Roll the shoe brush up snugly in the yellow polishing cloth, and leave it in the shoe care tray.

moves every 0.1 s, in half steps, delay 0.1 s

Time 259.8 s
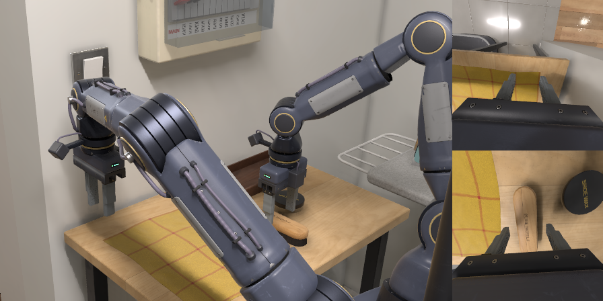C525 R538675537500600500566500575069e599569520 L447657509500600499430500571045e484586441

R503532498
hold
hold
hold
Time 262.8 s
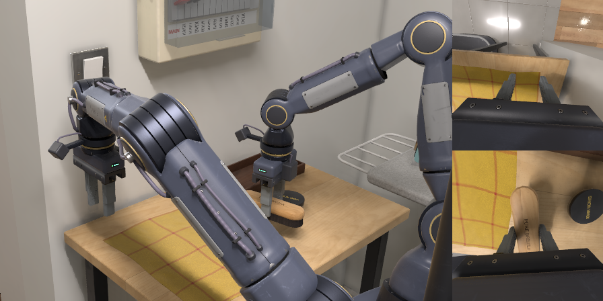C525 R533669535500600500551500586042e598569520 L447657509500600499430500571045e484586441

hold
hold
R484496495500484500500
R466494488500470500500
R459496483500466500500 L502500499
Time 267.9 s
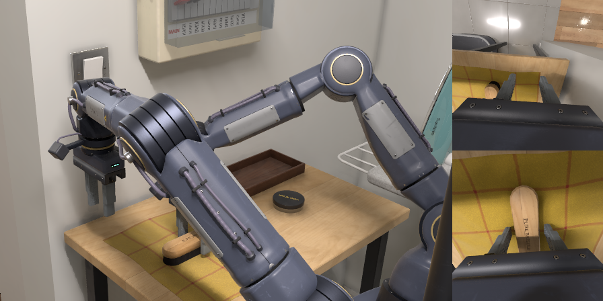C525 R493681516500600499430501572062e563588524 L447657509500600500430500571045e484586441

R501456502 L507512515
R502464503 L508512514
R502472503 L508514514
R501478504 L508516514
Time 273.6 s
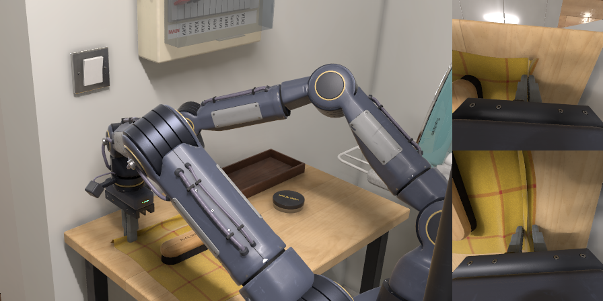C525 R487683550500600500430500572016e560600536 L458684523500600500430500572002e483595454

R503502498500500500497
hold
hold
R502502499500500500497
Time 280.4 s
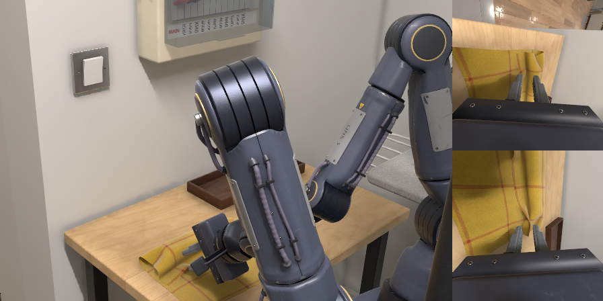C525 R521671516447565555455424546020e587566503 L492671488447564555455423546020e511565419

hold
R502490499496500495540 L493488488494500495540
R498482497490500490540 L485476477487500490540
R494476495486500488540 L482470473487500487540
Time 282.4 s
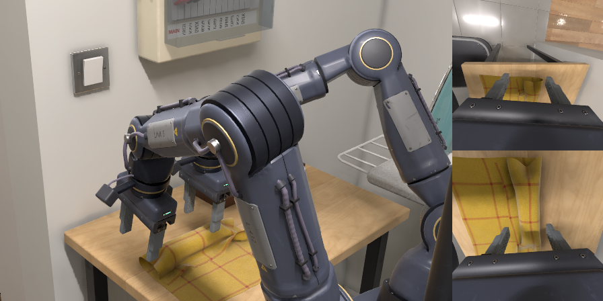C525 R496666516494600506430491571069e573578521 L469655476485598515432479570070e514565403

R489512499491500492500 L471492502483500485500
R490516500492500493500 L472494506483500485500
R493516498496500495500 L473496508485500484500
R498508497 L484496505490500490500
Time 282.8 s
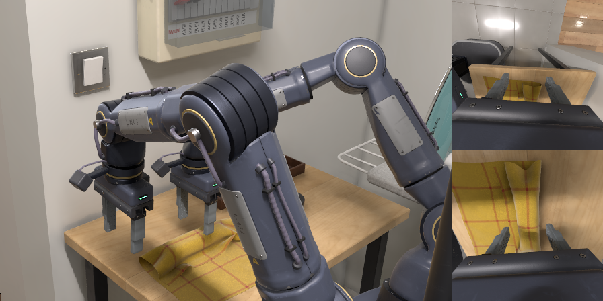C525 R493669516500600500430500571069e567583523 L462653477497600503430496572070e508566414

hold
hold
hold
R503510500
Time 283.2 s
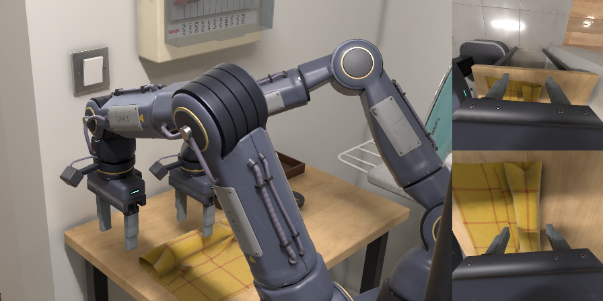C525 R493670515500600500430500571069e566584523 L461653477500600500430500572070e505568418

R503520500
R504526499
R506526501
R506524501
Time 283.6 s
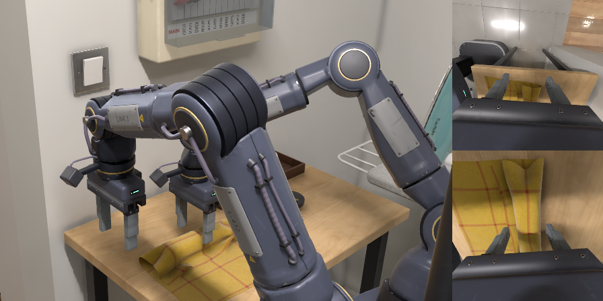C525 R493674515500600500430500571069e565585523 L461653477500600500430500572070e505568418

R504522502
hold
R503502500
hold
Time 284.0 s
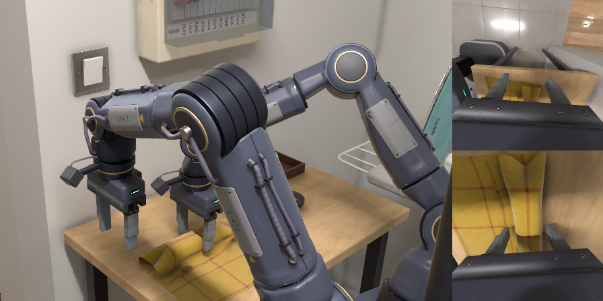C525 R493678516500600500430500571069e564586524 L461653477500600500430500572070e505568418

R502498499499500498494
hold
hold
hold
R503498500500500503494
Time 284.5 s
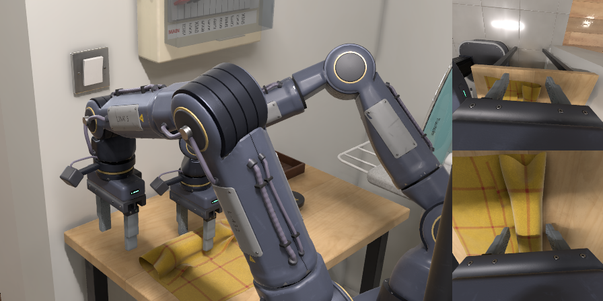C525 R493678515501600500430501571063e564586524 L461653477500600500430500572070e505568418

hold
R503500500500500500494
hold
R502498499500500500494
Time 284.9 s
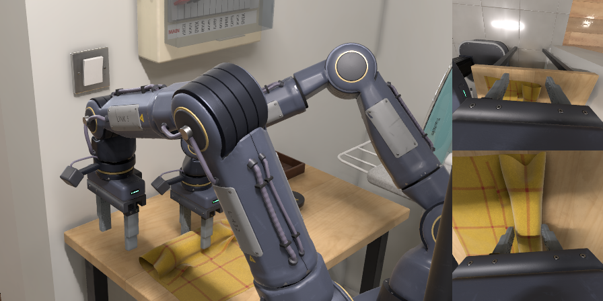C525 R493678516500600499430500571051e564586524 L461653477500600500430500572070e505568418

hold
R502498499500500500494
hold
hold
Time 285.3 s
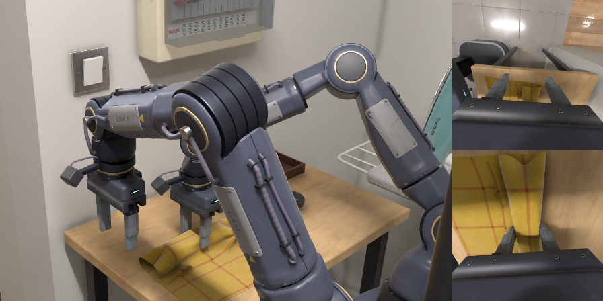C525 R493678515500600499430501571045e564586524 L461653477500600500430500572070e505568418

hold
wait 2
R501494502510500510500
R500490503520500520500
R501490502524500525500
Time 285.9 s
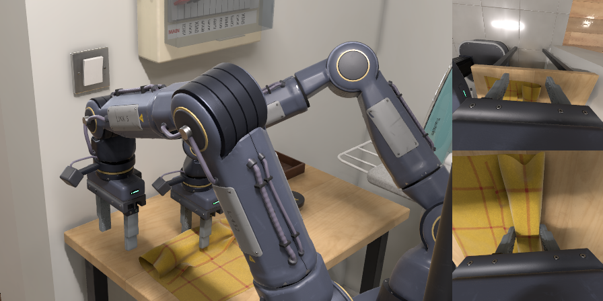C525 R493678516496600504430494571045e565585523 L461653477500600500430500572070e505568418

R500492500524500525500
R500492500525500523500
R500492500525500523500
R501492502524500525500
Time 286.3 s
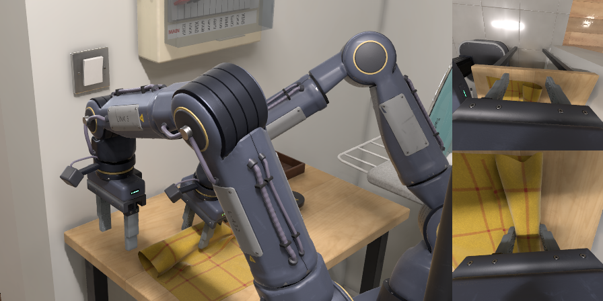C525 R493676516478595523433469568045e569578515 L461653477500600500430500572070e505568418

R501494502524500525500
R501494502524500525500
R501496502525500523500
R503496500525500523500
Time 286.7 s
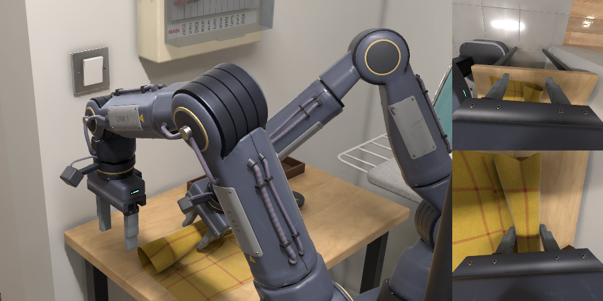C525 R492675517462584539441446560045e571573504 L461653477500600500430500572070e505568418

R503496500524502525500
R501496502523502523500
R500500500524500525500
R500500500524500525500
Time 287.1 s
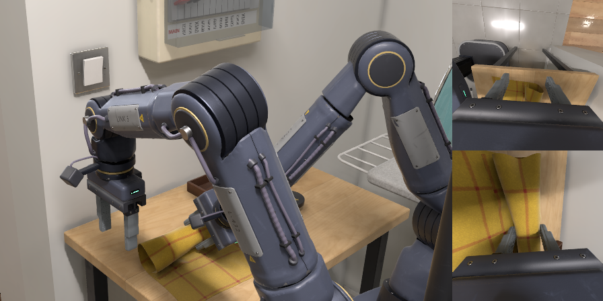C525 R492675517449568553452427549045e569572490 L461653477500600500430500572070e505568418

R500498500523500523500
R500498500515500516500
hold
R503498500
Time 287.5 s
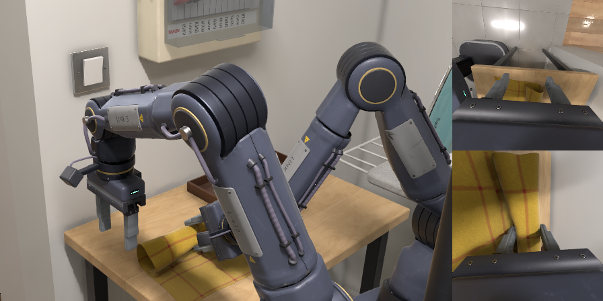C525 R492675517441553560463415538045e564575482 L461653477500600500430500572070e505568418

hold
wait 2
R503496500500500500514
R503496500500500500507
R503496500
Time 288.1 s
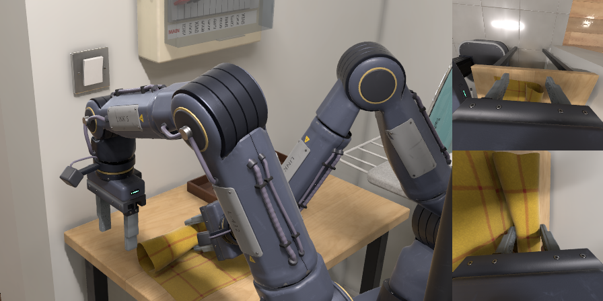C525 R492675517441553560463415538045e564575482 L461653477500600500430500572070e505568418

hold
R506496495e503500490
R513498487
R515500483
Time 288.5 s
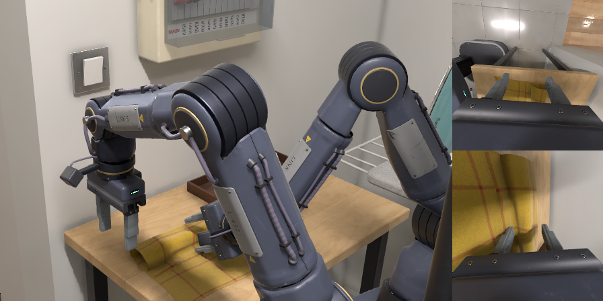C525 R493675516441553560463415538052e565575481 L461653477500600500430500572070e505568418

R516500485
R517500487
R519496488
R516492488
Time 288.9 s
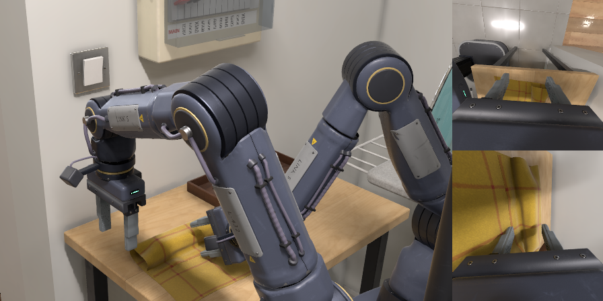C525 R496675513441553560463415538052e566574479 L461653477500600500430500572070e505568418

R516492488
R511494491
hold
hold
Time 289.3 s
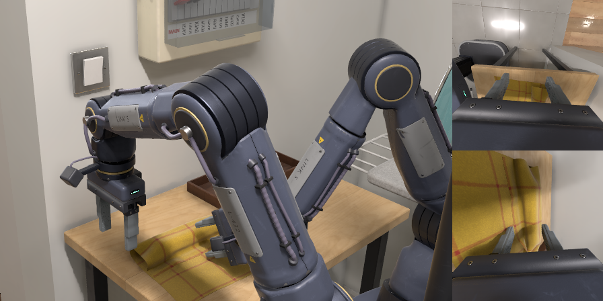C525 R498674511441553560463415538052e568573478 L461653477500600500430500572070e505568418

hold
R498496504492500493520
R494492509485500484500
R491488512480500480500
R491488512479500479500
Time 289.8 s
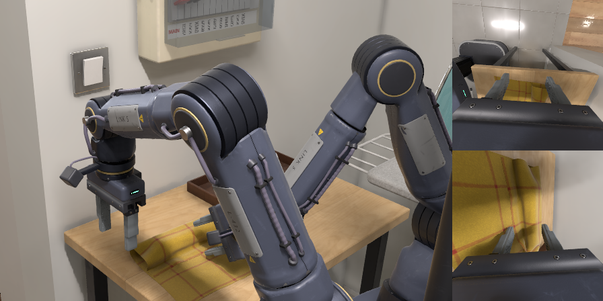C525 R497673512444560557458420543052e571571481 L461653477500600500430500572070e505568418

R490492510479500479500
R489496511479500479500
R487498513475500477500
R485496514473500475500
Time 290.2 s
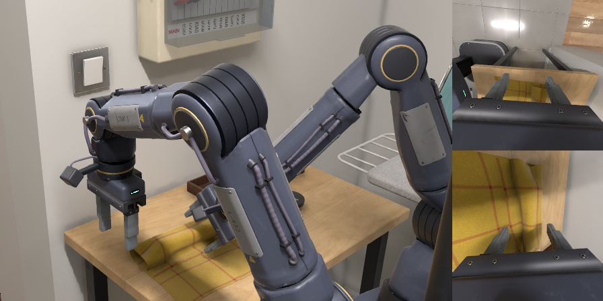C525 R494672514455576547447435555072e574569492 L461653477500600500430500572070e505568418

R485498517473500475500
R485500517472498473500
R487502515472498473500
R488502514475500474500
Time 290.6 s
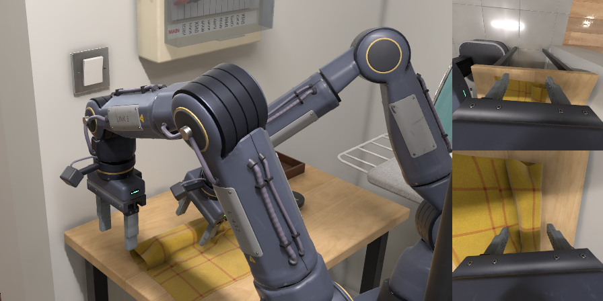C525 R491671518471591530437459566072e572574508 L461653477500600500430500572070e505568418

R490504513476500475500
R490506510476500478500
R493510508478500481500
R496512505482500483500
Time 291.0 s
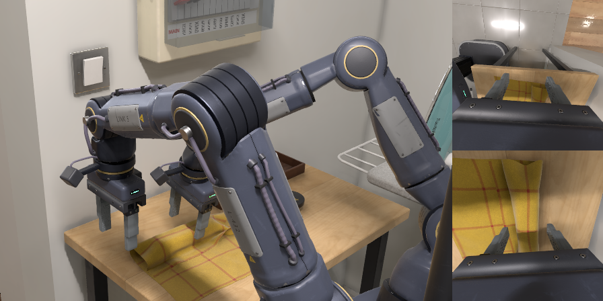C525 R488672521489599512431484571072e566582518 L461653477500600500430500572070e505568418

R501514502487498487500
R504514499491500492500
R505516496495500496500
R503514498498500497500
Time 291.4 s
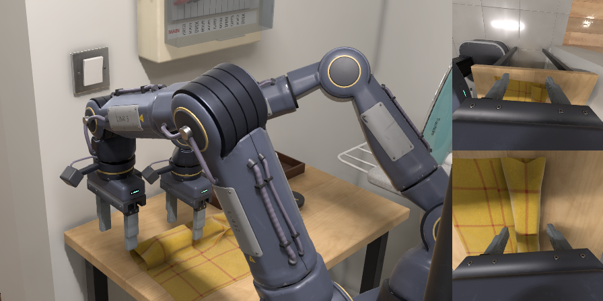C525 R487675521499600501430499572072e561588522 L461653477500600500430500572070e505568418

R503508500
R501502502
hold
R502500499500500500494
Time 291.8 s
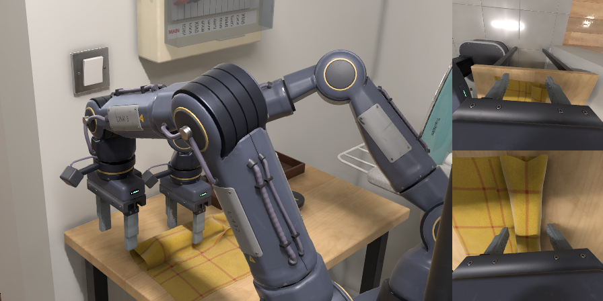C525 R487678521500600500430501572072e560589522 L461653477500600500430500572070e505568418

hold
hold
R503498500500500500494
hold
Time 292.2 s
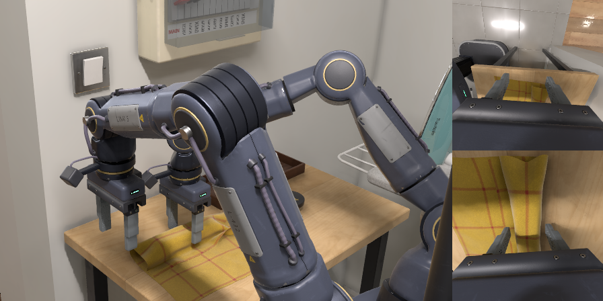C525 R487678521501600500430501572060e560589522 L461653477500600500430500572070e505568418

R503498500501500502494
hold
R502498499500500500494
R502498499
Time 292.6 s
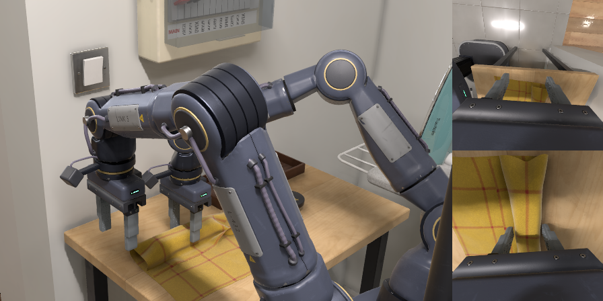C525 R487678521500600500430500572048e560589522 L461653477500600500430500572070e505568418

R502498499500500500494
hold
R503500500500500500494
hold
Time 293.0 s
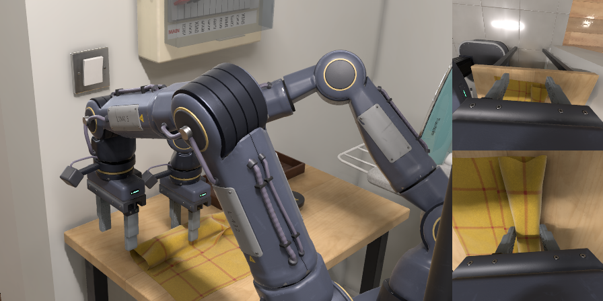C525 R487678521500600500430500572045e560589522 L461653477500600500430500572070e505568418

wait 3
R504496499509500511500
R506494498519500521500
R506492498525500523500
R503490498525500523500
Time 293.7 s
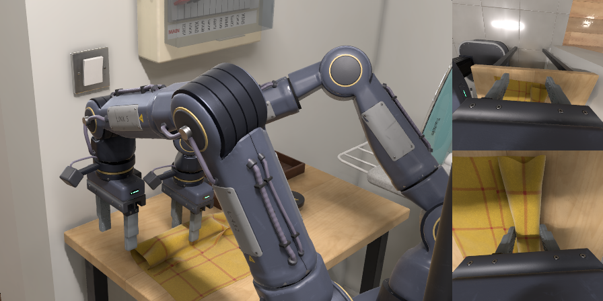C525 R488677521493600506431491571045e563585520 L461653477500600500430500572070e505568418

R503492498524500525500
R505494496524500525500
R508494497525500523500
R508496497524500522500
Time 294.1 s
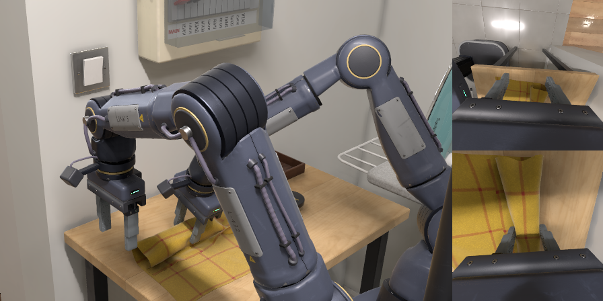C525 R488676520476594524435466567045e567578512 L461653477500600500430500572070e505568418

R506496498524500525500
R503496498524500525500
R505498496523500523500
R505500496524500522500
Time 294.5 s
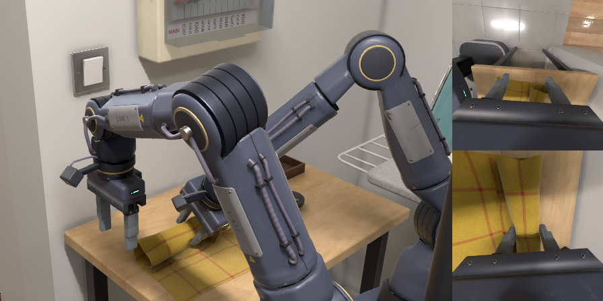C525 R489676520460582540442443559045e569573498 L461653477500600500430500572070e505568418

R505502496525500523500
R505502496523502523500
R504502499513502513500
R501502502504500505500e493508478
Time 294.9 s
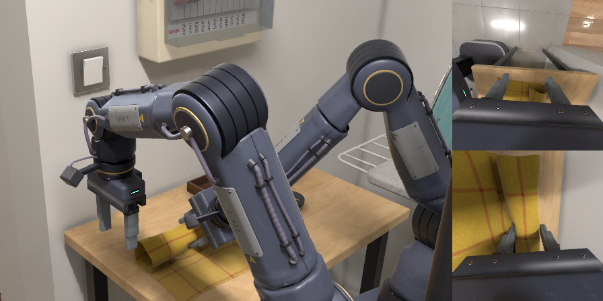C525 R490676519448567553453425548046e566574477 L461653477500600500430500572070e505568418

hold
hold
hold
hold
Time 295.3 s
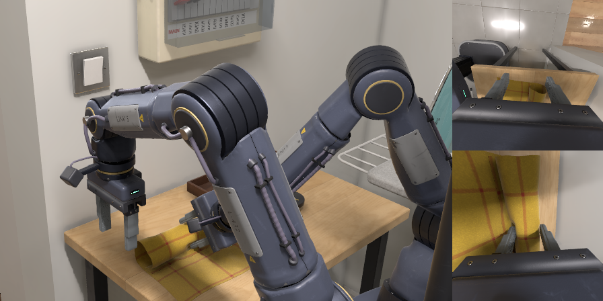C525 R490676519446564554455424546046e566575474 L461653477500600500430500572070e505568418

hold
R501500502500500500514
R503498500500500500504
hold
R503498500499502498505
R508500494491502492500
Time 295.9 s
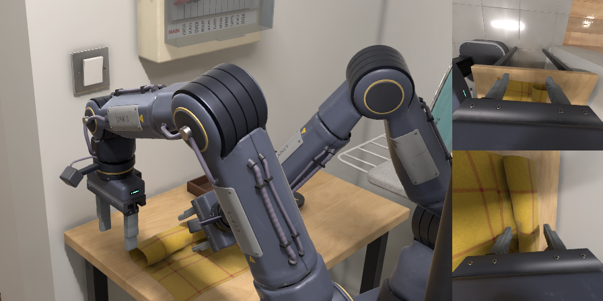C525 R490676519446565554455424546060e566575474 L461653477500600500430500572070e505568418

R513500487483500485500
R518500484481500482511
R521498481481500482518
R521496479480500480500
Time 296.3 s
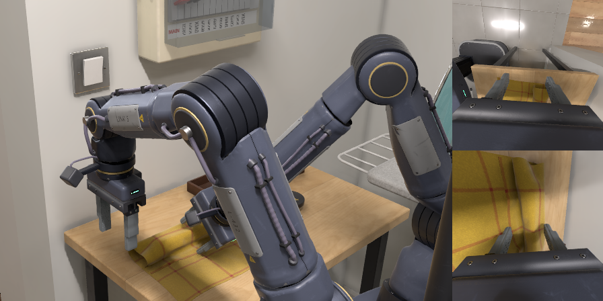C525 R492676516455576547447435555067e569572482 L461653477500600500430500572070e505568418

R521496479480500480507
R523496477480500480500
R523494477480500480500
R516484485480500480500
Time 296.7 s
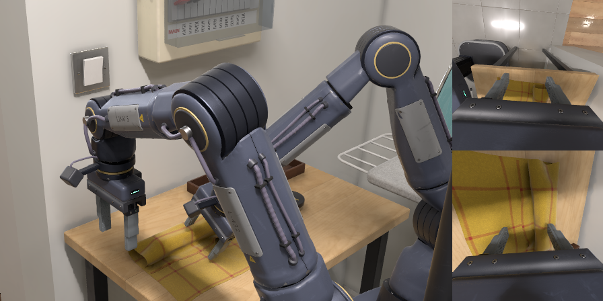C525 R497675511467588535439452563075e573570496 L461653477500600500430500572070e505568418

R511478494481500482500
R506484498489498489500
hold
hold
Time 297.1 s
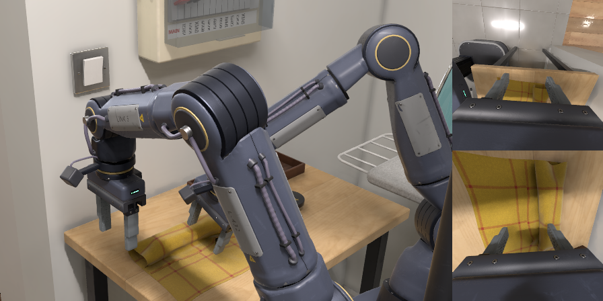C525 R498672510476594524434466567075e575571505 L461653477500600500430500572070e505568418

hold
R491492514492502493500
R478486527486502488500
R473488533483500485500
R476494528485498487500
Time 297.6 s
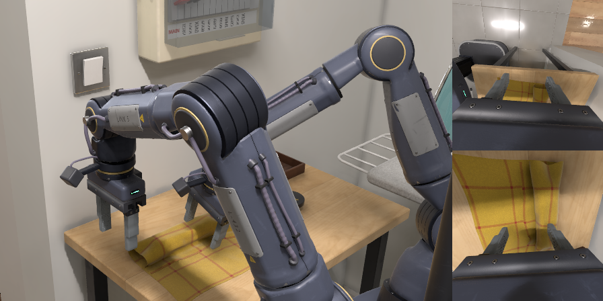C525 R496670513481596520433472569075e573573509 L461653477500600500430500572070e505568418

R478496524486500488500
R480498523487500487500
R480502523489500489500
R480508523489500489500
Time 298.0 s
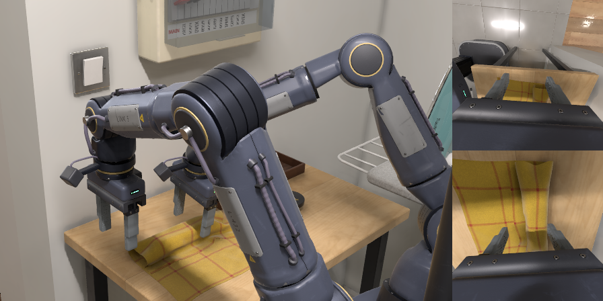C525 R490670519491599509431487571075e567579515 L461653477500600500430500572070e505568418

R483514518490500490500
R487516513492500493500
R493516508495500496500
R500516503
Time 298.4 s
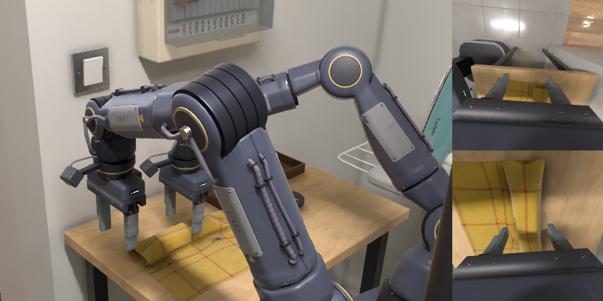C525 R486672523499600501430498572075e561586519 L461653477500600500430500572070e505568418

R503518500499500498500
R503518500
R502520499
R502520499
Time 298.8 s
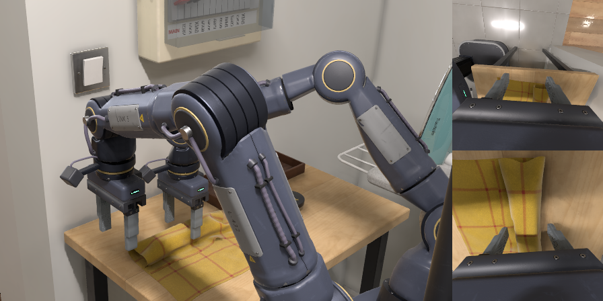C525 R486676523500600500430500572075e559589520 L461653477500600500430500572070e505568418

R502512499
hold
hold
R503498500500500500494
hold
